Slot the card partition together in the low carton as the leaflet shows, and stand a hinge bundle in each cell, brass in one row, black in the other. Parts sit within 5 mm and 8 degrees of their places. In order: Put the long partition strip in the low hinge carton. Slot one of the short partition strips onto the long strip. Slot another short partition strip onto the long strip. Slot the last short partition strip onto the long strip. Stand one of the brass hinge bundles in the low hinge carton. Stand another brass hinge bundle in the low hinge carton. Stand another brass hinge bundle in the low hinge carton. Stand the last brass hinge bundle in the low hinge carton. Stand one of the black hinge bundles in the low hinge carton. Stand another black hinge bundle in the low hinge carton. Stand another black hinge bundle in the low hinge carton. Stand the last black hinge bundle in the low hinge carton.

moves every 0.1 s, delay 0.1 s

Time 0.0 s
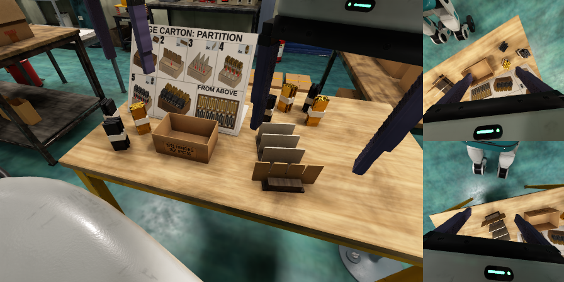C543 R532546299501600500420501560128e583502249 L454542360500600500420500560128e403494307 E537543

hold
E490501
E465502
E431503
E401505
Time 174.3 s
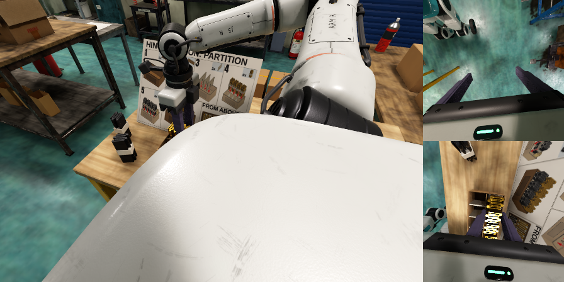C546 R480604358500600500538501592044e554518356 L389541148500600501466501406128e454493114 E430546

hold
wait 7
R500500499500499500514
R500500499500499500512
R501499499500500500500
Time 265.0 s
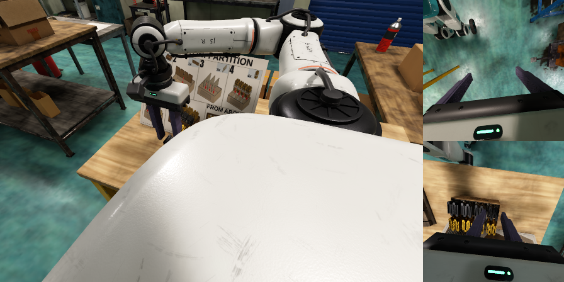C546 R471598347500600499407501538044e545535361 L389541148500600501466501406128e454493115 E430546

R500484499
R499480499500500500540
R499474500500500500540
R500470500500500499540
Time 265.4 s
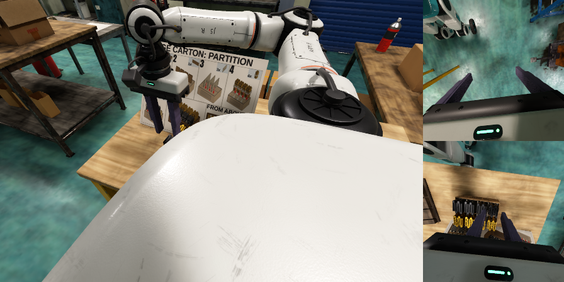C546 R471590347500600499407500538044e544535361 L389541148500600501466501406128e454493115 E430546

R500468501500500499540
R500469501500500500540
R500474500500500500540
R500479500500500500540
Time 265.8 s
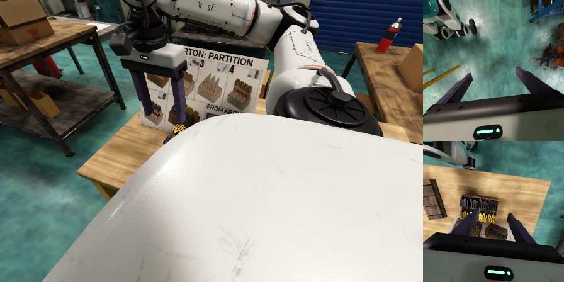C546 R471576347500600499407500538084e541533361 L389541148500600501466501406128e454493115 E430546

R500485499500500500540
R500489499500500500540
R500494500500500499528
hold
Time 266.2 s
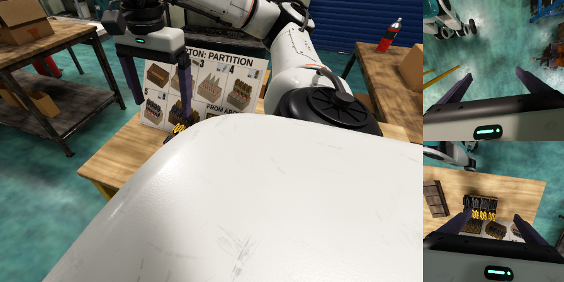C546 R471570347500600499407500538124e539532362 L389541148500600501466501406128e454493115 E430546

hold
hold
hold
hold
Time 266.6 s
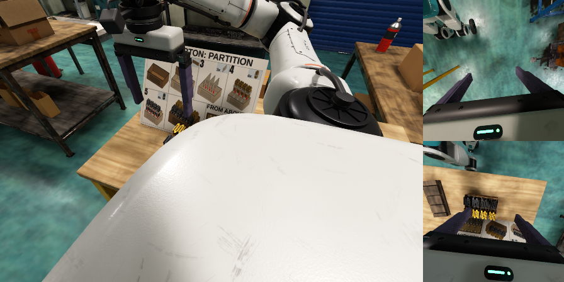C546 R471570347501600499407501538128e538532362 L389541148500600501466501406128e454493115 E430546

hold
hold
hold
hold
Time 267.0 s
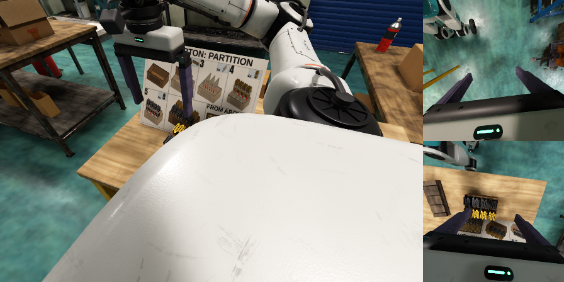C546 R471570347501600499407501538128e538532362 L389541148500600501466501406128e454493115 E430546

hold
hold
hold
hold
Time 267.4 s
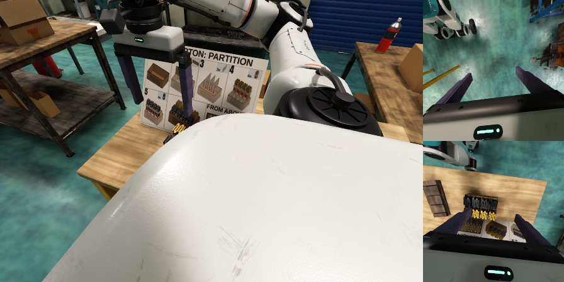C546 R471570347501600499407501538128e538532362 L389541148500600501466501406128e454493115 E430546

done
